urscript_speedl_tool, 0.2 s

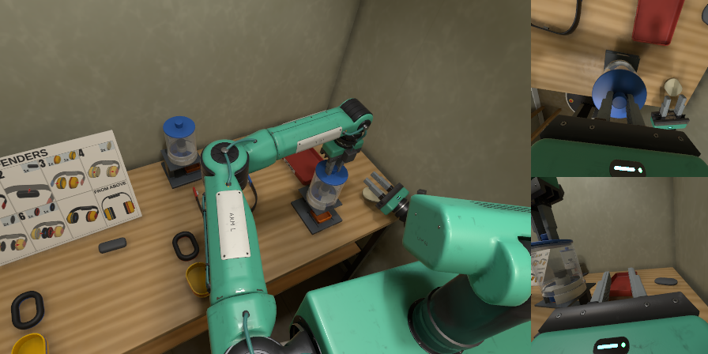R 451 853 725, -68 -18 71, 72 0 70, 33. L 285 752 667, 0 100 0, 88 0 47, 24. Base. Camera 995, 8 77 63, 99 -10 0

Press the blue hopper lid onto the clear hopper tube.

speedl(in_tool([0.000, 0.000, 0.000, 0.00, 0.00, 0.00]), a=5) # right
rq_move(179) # right
speedl(in_tool([0.003, 0.000, 0.007, 0.00, 0.00, 0.00]), a=5) # left
rq_move(255) # left
set_base([0.000, 0.000, 0.00])
